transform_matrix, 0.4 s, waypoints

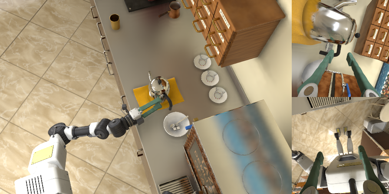R 474 35 282, -36 1 -93, 0 -100 -1, 124. L 730 548 125, 97 25 0, -3 10 99, 46. Camera 473 -31 1591, 13 39 -91, 95 -31 0
right matrix: 0.932 -0.004 -0.361 0.474 -0.001 -1.000 0.007 0.035 -0.361 -0.006 -0.932 0.282; gripper: 0.124
left matrix: -0.252 -0.025 0.967 0.730 0.962 0.104 0.253 0.548 -0.107 0.994 -0.002 0.125; gripper: 0.046

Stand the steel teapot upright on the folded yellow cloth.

right matrix: 0.933 -0.004 -0.360 0.474 -0.002 -1.000 0.006 0.034 -0.360 -0.005 -0.933 0.282
left matrix: -0.253 -0.025 0.967 0.671 0.962 0.103 0.254 0.532 -0.106 0.994 -0.002 0.154
